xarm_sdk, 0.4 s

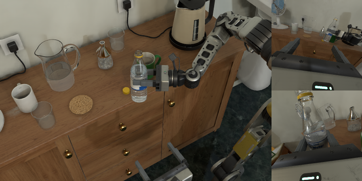R 385 -459 144, 84 -54 1, -53 -82 -24, 59. L 497 -148 138, 3 -100 0, -100 -3 0, 110. Camera 737 229 1008, -28 -57 -77, -87 49 -4
right.set_servo_cartesian([385.4, -459.3, 143.8, -87.8, -76.2, -125.0])
right.set_gripper_position(454)
left.set_servo_cartesian([497.3, -148.1, 137.6, -85.5, -89.9, 177.0])
left.set_gripper_position(850)

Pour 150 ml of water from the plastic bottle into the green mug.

right.set_servo_cartesian([371.3, -480.1, 134.7, -90.0, -62.2, -128.4])
right.set_gripper_position(410)
left.set_servo_cartesian([497.2, -147.9, 137.9, -79.5, -89.9, 170.9])
